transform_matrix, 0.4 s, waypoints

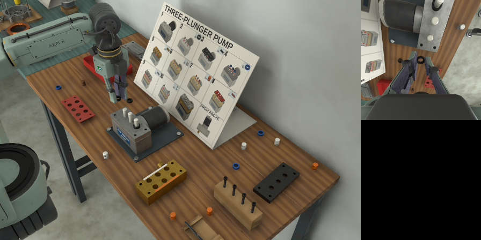R 584 324 118, 1 1 -100, -97 -26 -1, 18. Base. Camera 258 -492 826, 41 60 -69, 82 -57 -1
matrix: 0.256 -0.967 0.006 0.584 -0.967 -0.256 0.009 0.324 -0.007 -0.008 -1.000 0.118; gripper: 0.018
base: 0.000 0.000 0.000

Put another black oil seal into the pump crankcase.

matrix: 0.272 -0.962 0.001 0.581 -0.962 -0.272 0.001 0.257 -0.001 -0.001 -1.000 0.144; gripper: 0.011
